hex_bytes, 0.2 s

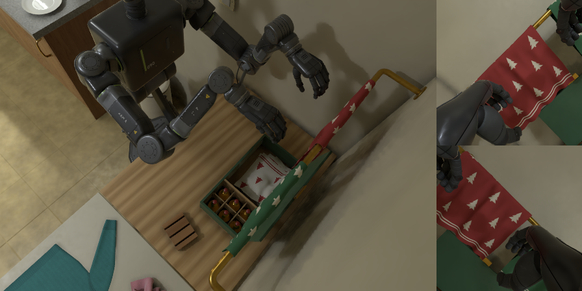R 214 781 408, 39 86 -34, 74 -51 -44, 46, tips 15 16 125, 21 77 125, 4 77 125, -13 78 122, -27 80 109. L 354 782 562, 39 86 -34, -52 51 69, 46, tips 15 -16 124, 21 -78 125, 4 -77 126, -13 -78 122, -28 -80 109. Base. Camera 2052, 6 91 41, 100 -7 0

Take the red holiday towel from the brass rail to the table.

7E09466977BC7F18317FE7FE7F280080180F8008008008008008008007FF80F8007666EE69083B8017CC8177FE80E800800800800800800800800800800800800800800800800
